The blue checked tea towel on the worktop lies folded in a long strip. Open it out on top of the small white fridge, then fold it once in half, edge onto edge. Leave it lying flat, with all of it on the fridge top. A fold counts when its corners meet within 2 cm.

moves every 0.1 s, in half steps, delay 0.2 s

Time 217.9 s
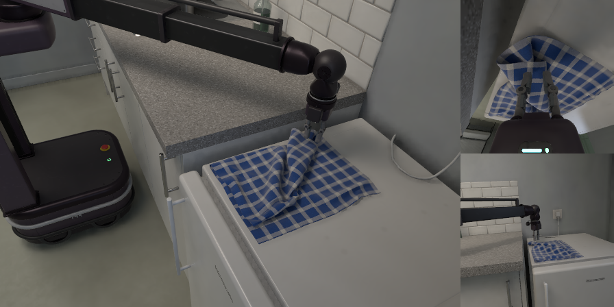C542 R557645430500600500587500450018e534596441

hold
hold
R500504500
R500514500e500514500
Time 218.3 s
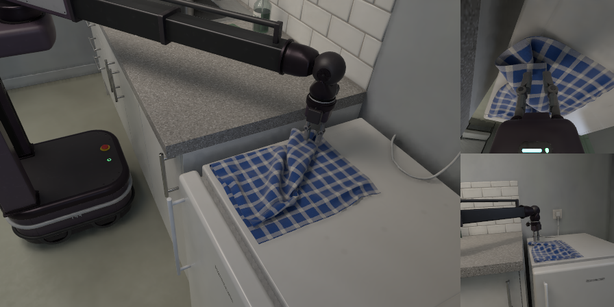C542 R557645430500600500587500450018e534597441

R500528500e500528500
R500534500e500534500
R500530500e500530500
hold
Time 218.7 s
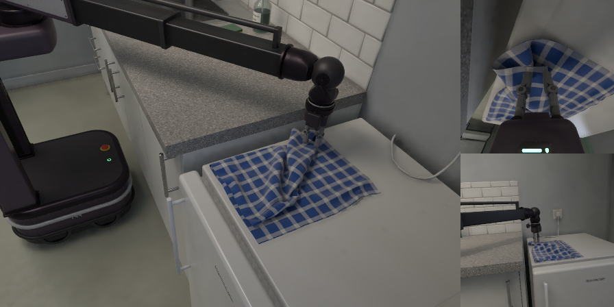C542 R557649430500600500587500450018e534600441

hold
hold
hold
hold
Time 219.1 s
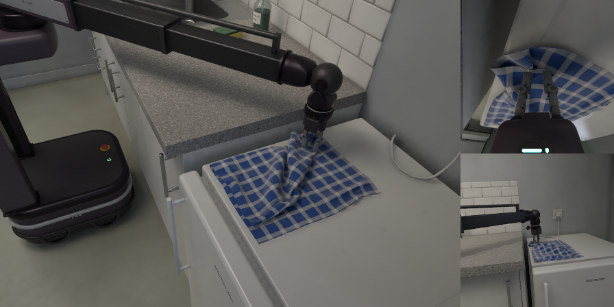C542 R556652430500600500587500450018e534603441

hold
R502502499
R502504499
R500504500
hold
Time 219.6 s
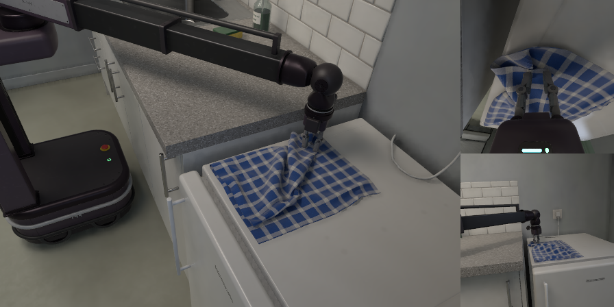C542 R557652430500600500587500450018e534603441

hold
R502504499500500500491
R502504499500500500491
R503502500500500500491
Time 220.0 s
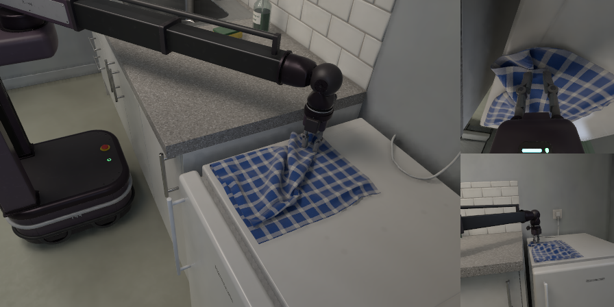C542 R556652430500600500587500450018e534604441

R504504499499500498495
R504504499499500498495
hold
hold
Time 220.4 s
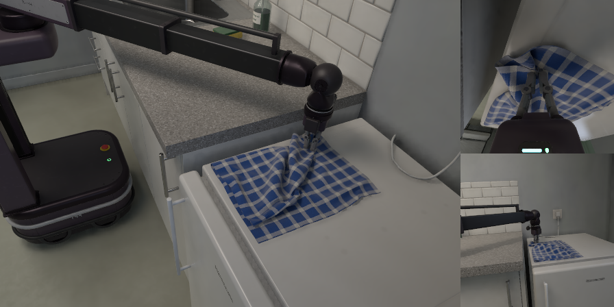C542 R556652431500600500587500450004e535604442

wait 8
R503502497502500499490
hold
hold
hold
hold
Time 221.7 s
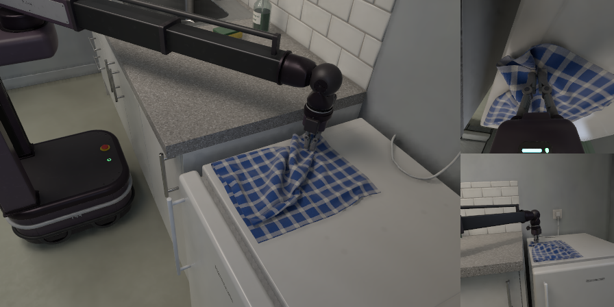C542 R556652430500600500587500450002e534604441

R503502500494500492500
R503500500486500483500
R503496500479500471500
R504490499474500462500
R505480496470502457500
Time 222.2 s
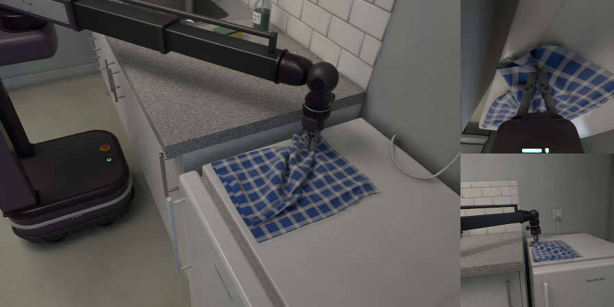C542 R556652431505600496587493450002e532604444

R506470495470502457500
R509462495470504457500
R514456491473506458500
R518448487474508456500
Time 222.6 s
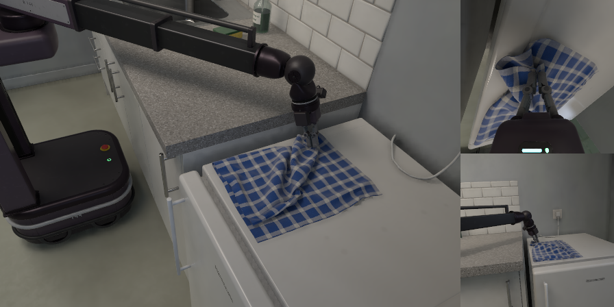C542 R557649430533591476579460454002e519604452

R520442483476508455500
R523436478476506452500
R527434473477506454500
R525444474482506463500
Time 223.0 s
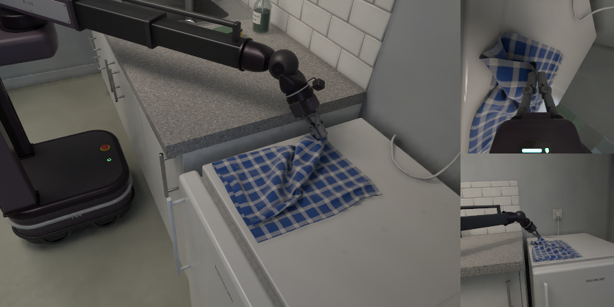C542 R561638427557571458559430461002e511604458

R519458479487504472500
R510476487
R503490495496500495500
hold
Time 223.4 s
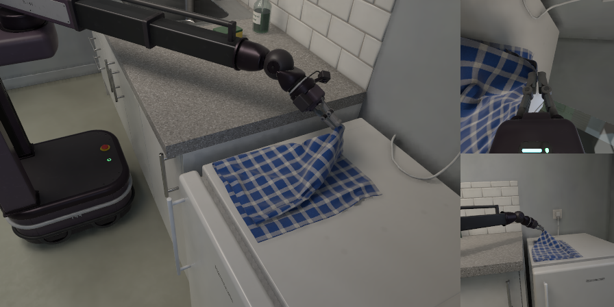C542 R566627422571547448536412469002e509604458

hold
hold
hold
hold
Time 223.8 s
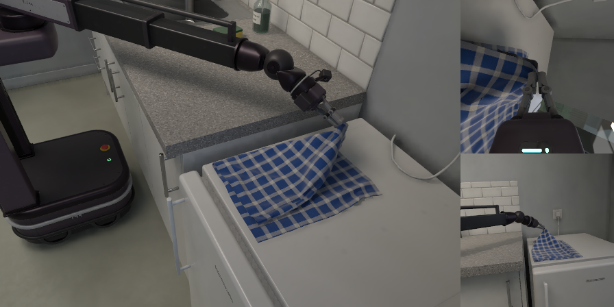C542 R566626421572545447535411471002e509604458

hold
hold
hold
hold
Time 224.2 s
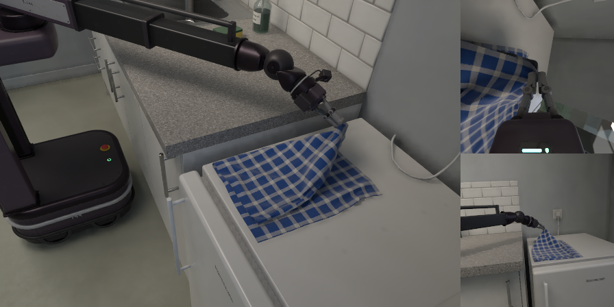C542 R566626421572545447535411471002e509604458

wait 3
R500502500
R497510503504500505500
R494520505509502511500
R486530512514502517500
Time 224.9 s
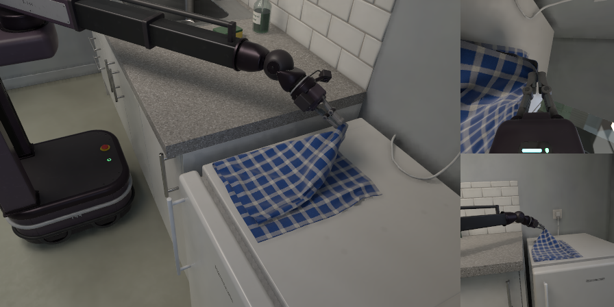C542 R566626421572546447535411471002e509604458

R478538518518500522500
R471538524518500524500
R469536528516500523500
R469534531516500523500
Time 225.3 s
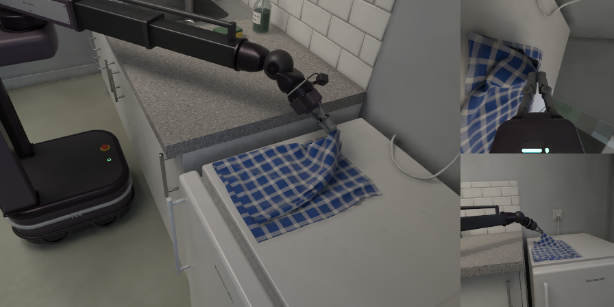C542 R563633424565559452545420462002e509604458

R469536531518500522500
R469534531519500523500
R467532530518500524500
R475526523515500521500
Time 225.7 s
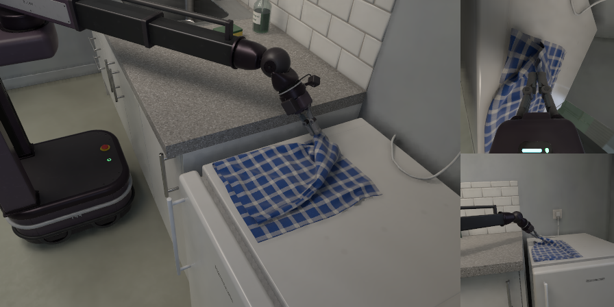C542 R556640431554574460557433453002e507604461

R483518517511500517500
R492510509
R498504504503500503500
hold
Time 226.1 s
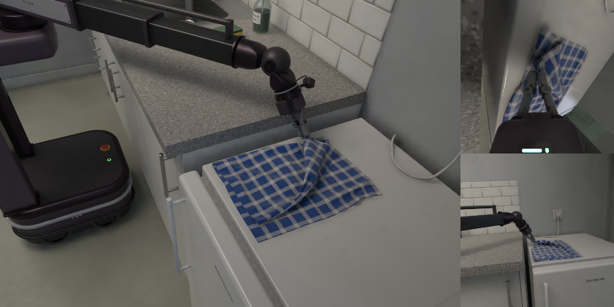C542 R551645435543584468566446447002e507604461

R500500500
hold
R498504501503500503500
R497508503506500508500
R493514504510500512500
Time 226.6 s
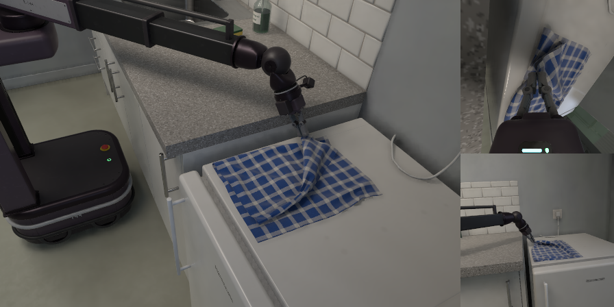C542 R551645435543585469566447447002e508604461

R491516505511500517500
R493514504510500515500
R495510504509500511522
R497504503505500506500
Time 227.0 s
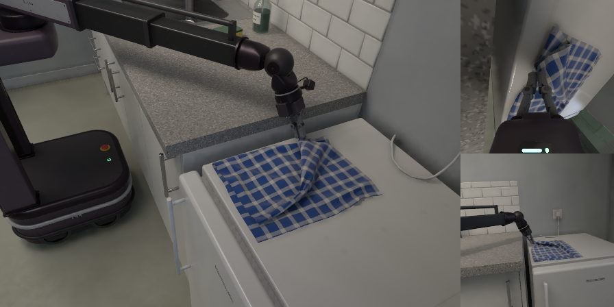C542 R549648436535590474570456444002e510604460

hold
R500500500
hold
hold
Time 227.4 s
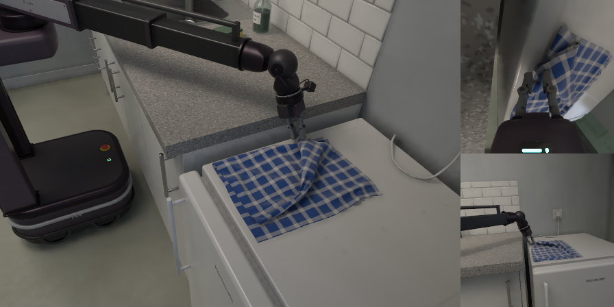C542 R549649437531593478572462442021e511604458

R500498500500500497500
R500494500499500490500
R497486500499498477500
R497474500502496462500
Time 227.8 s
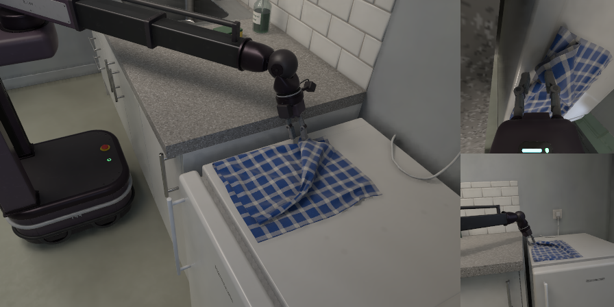C542 R549649437531592478572462442024e511604458

R500464497507498452500
R511460491520506449500
R527462488534514453500
R549472480550526466500
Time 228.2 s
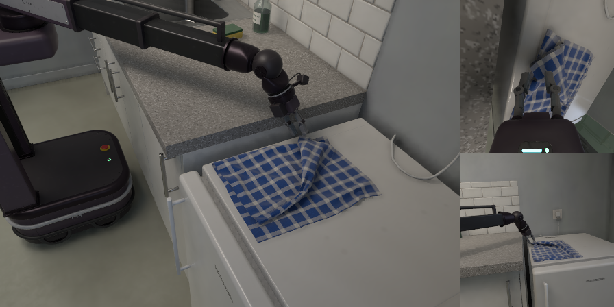C542 R548644436553582480561447442024e501604458

R563484476563536479500
R568500472569542495500
R559510471566540507500
R545514476553530513500
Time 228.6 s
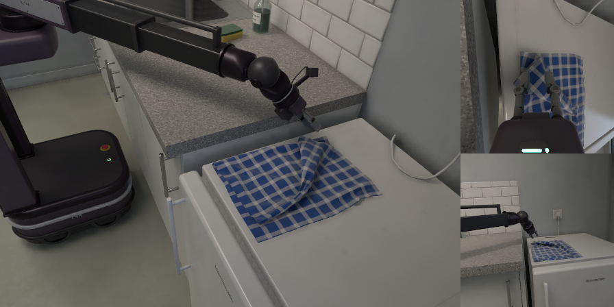C542 R558638433571570495535459416024e502604448

R527514483536520515500
R512508493519510510500
hold
R500500500
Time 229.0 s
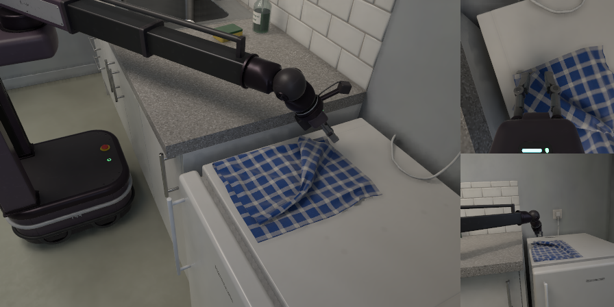C542 R568641428565576507514497401024e514604437

hold
R500500500498502501494
R499506498499506506500
R496510498501512510500
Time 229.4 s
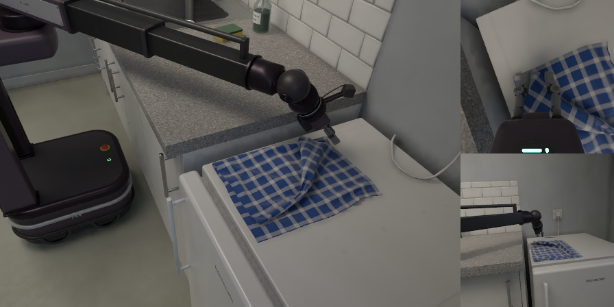C542 R568641427564577509513500401024e515604436

R495518497500518518500
R495524497499520524500
R499526498496516529500
R501526502494512531500
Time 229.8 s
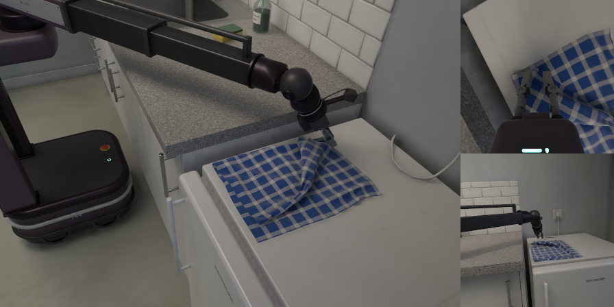C542 R567644427556583502503501400018e517604437

R504524502497508534500
R503520500501504533500
R502516499502500527500
R503510500503500519500
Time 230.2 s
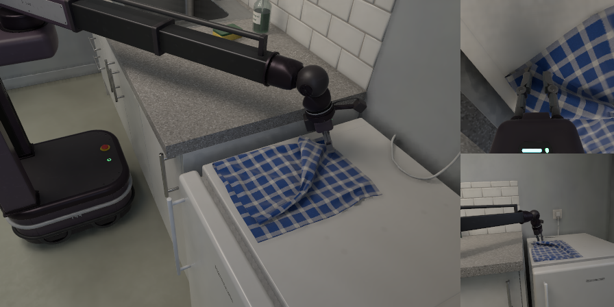C542 R567649427536593497495498400018e526604440

R501504502503500510500
R500502500501500504500
hold
hold
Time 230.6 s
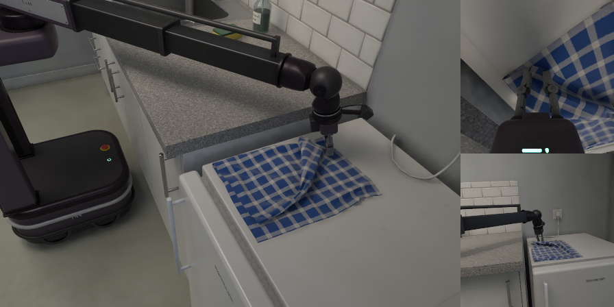C542 R568651427524597499495500400018e533604439

hold
R500502500
R500506500
hold
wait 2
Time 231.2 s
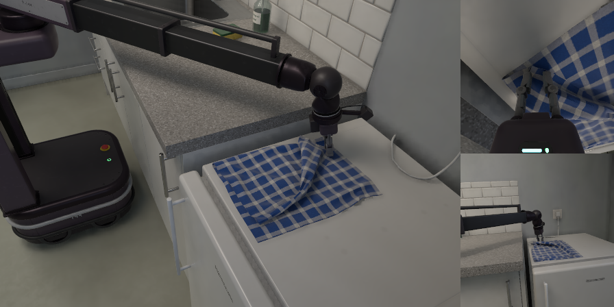C542 R568652427524597498495499400018e534604439

hold
R500496500498498488500
R499492498499498480500
R492492494500500484500
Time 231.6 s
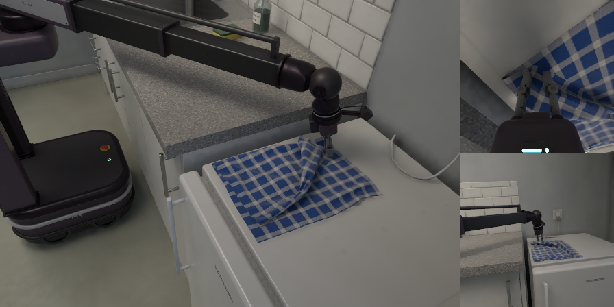C542 R568652427524597498495500400018e534605439

R488496489501500494500
R494506492501500510500
R499510496501500520500
R504508499500500516500
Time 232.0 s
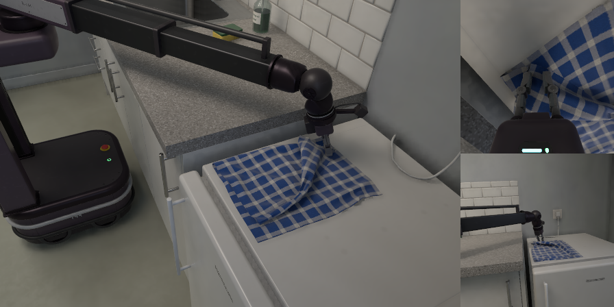C542 R566651426534594498496500400018e528605438

hold
R500502500
R500502500
hold
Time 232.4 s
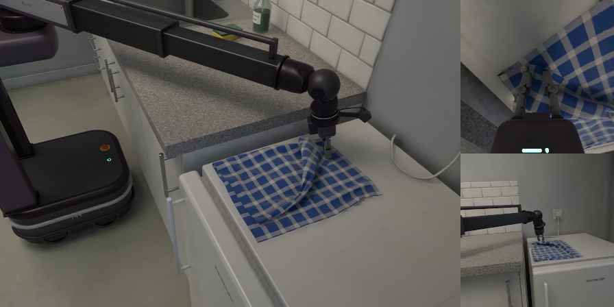C542 R566652425524597499496500400018e532605437

hold
R500502500
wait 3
R500504500
hold
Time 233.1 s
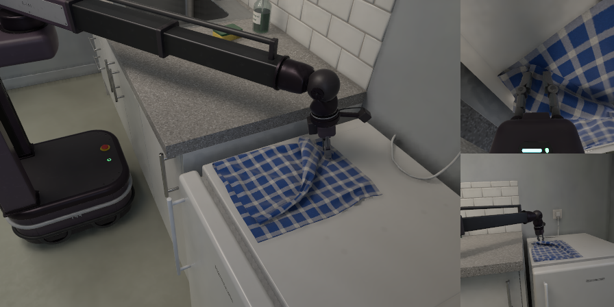C542 R566652425524597499496500400018e532605437

R502506499
R500506497
R500504497
R502504496498500501497
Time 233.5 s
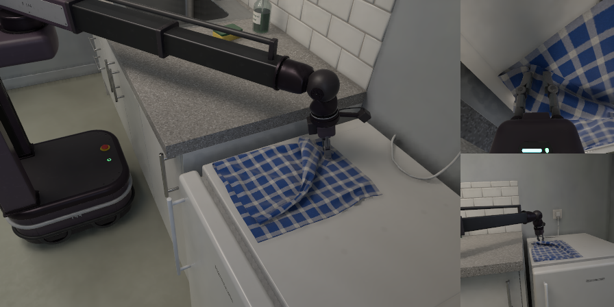C542 R566652425525597499496500400018e532605437

hold
hold
hold
hold
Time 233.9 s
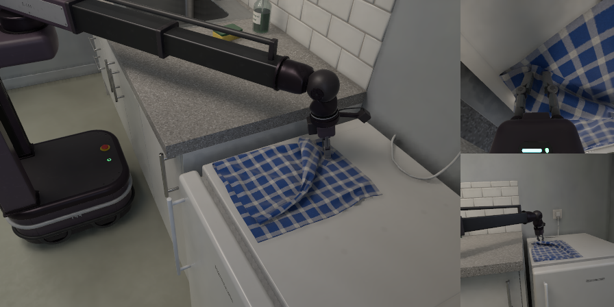C542 R566652426524597499496500400017e532605437

R502504496498500501491
R502504496498500501491
R502504496497500500493
R502504496497500500495
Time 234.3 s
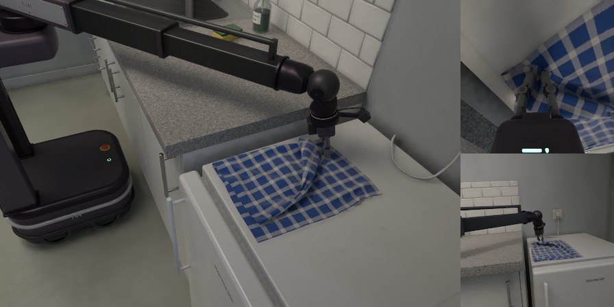C542 R566652426524597500496501400009e532605437

hold
hold
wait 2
R502504496498500501490
hold
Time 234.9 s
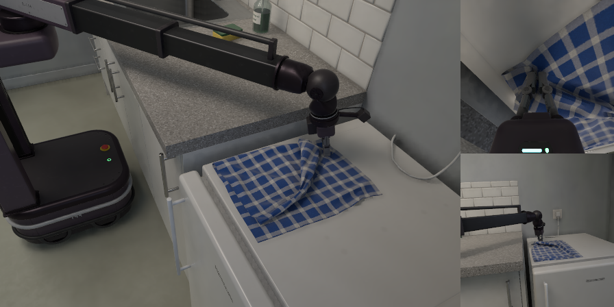C542 R566652426525597499495500400004e532605437

hold
R502504496500500500500
R502502496499500496500
R502500496498500488500
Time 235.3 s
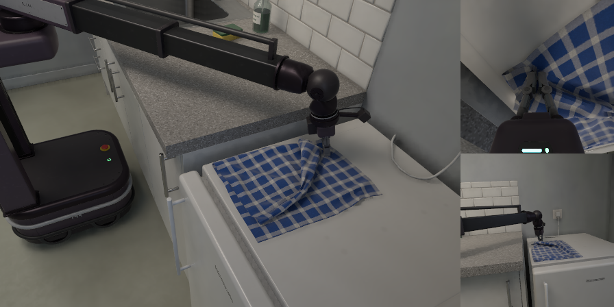C542 R566652426524597499495500400003e532605437

R502494496497498481500
R501488494498498476500
R499482496500500474500
R497480497500500474500
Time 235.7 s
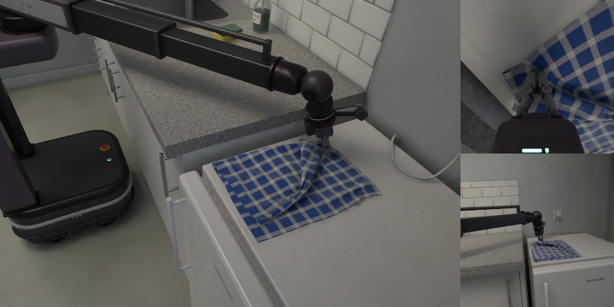C542 R566652425534594498496500400002e529606437

R499482498498500478500
R500488500498500486500
R500492500499500493500
R500496500500500497500
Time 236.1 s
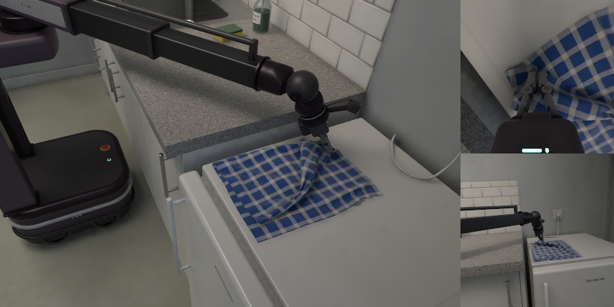C542 R566648424549587498496500400002e521605437

hold
hold
hold
R508488478500508487500
R514478460498514476500
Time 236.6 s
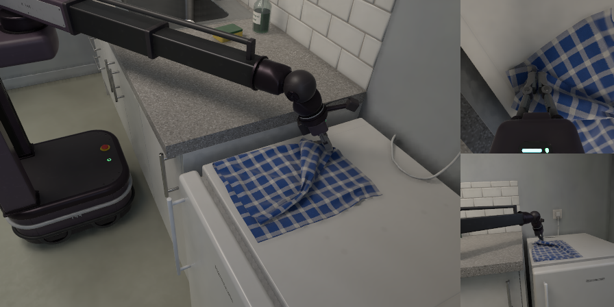C542 R566647424551586498496500400002e519605437

R510482468499512480500
hold
R502498499
hold
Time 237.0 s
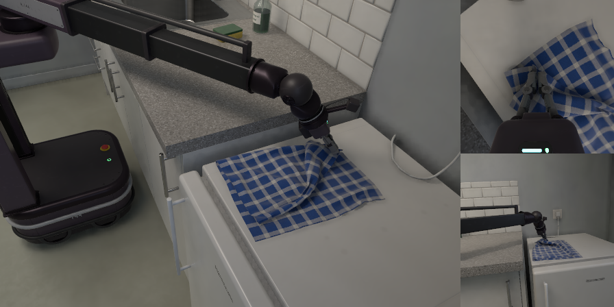C542 R568644419560580493489500401002e517605434

hold
R500496513500498497500
R500494526501496494500
R499494543499494496500
R498496551497494497500
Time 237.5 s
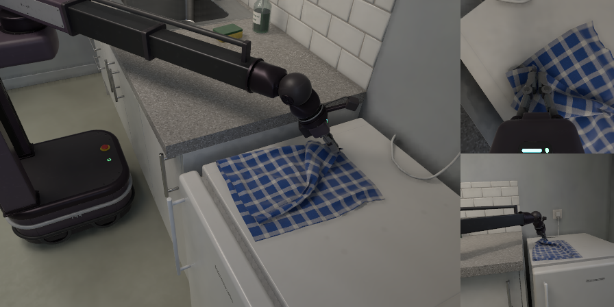C542 R568644420562578494489501401002e517605435

R498504557498494504500
R498512554500494513500
R499522537502496524500
R500528518503496531500
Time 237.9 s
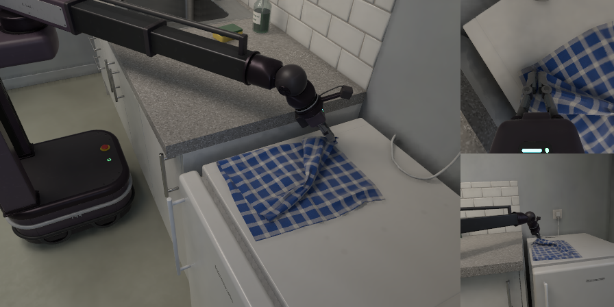C542 R567644431561579496494499400002e515605444

R504528505504498533500
R506526498503500531500
R505520496499500527500
R503512495498500520500
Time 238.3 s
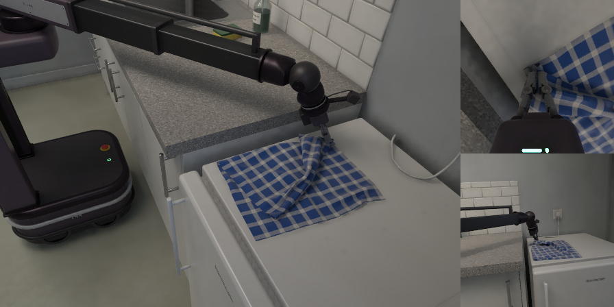C542 R568649435543590499496500400002e523605447

R502504496499500511500
hold
R500500500
hold
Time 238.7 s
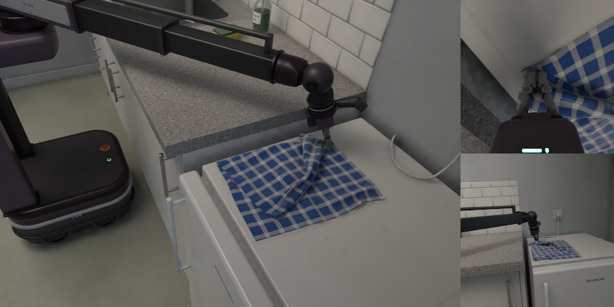C542 R568652434531595498496499400002e530605446

R500500500500500500520
hold
hold
hold
R500500500502500499500
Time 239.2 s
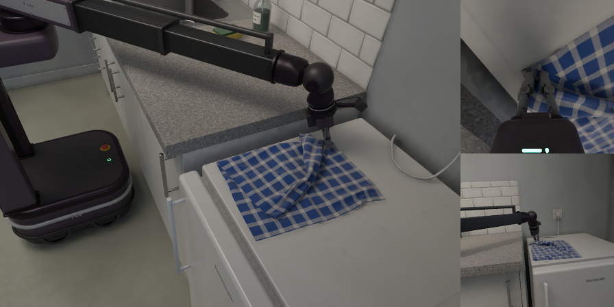C542 R568652434531595498496499400014e531605446

R500496500501500492500
R500490500502500483500
R497482500501500473500
R495474497499500464500
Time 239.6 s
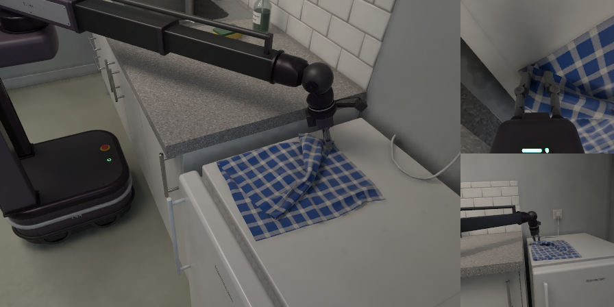C542 R568651434533594499496500400022e530605445

R492468494498504460500
R491464489496508461500
R490470485497510471500
R490476485497510481500
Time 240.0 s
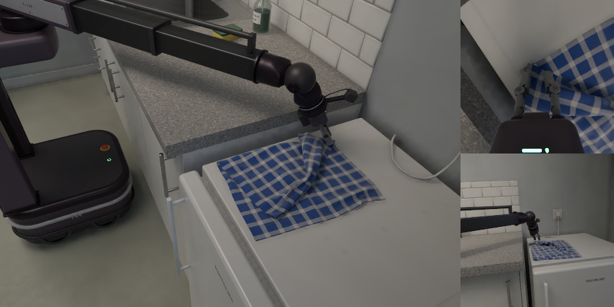C542 R567646433555584498495501400022e519605446

R494486489499506490500
R499494496499502496500
hold
hold
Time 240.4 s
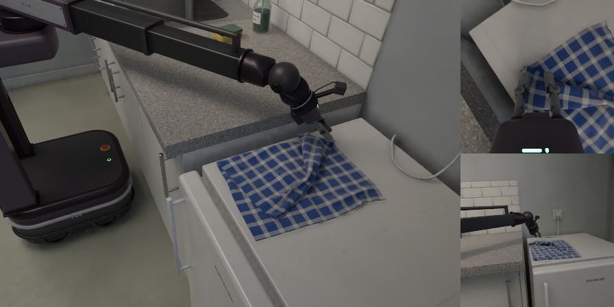C542 R565641430567574493489501401022e511605446

R501506504501494504496
R504512507501486510500
R506520511498480517500
R506526511499478524506
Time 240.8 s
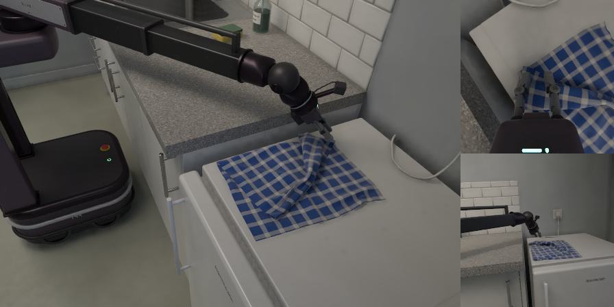C542 R566641430566575494490500400022e511605445

R505530509502480530500
R505528503501484533500
R504526502500492534500
R504524502498496535500
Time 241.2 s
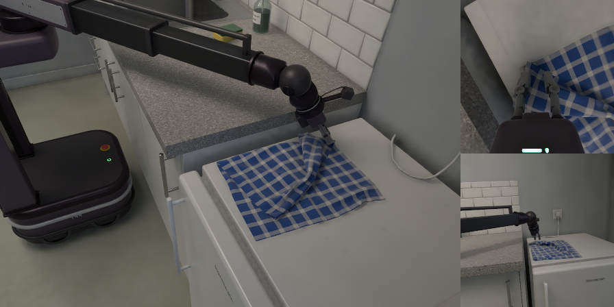C542 R567647432554584502505500400019e519605443

R504518502497498528500
R503512500497500521500
hold
hold
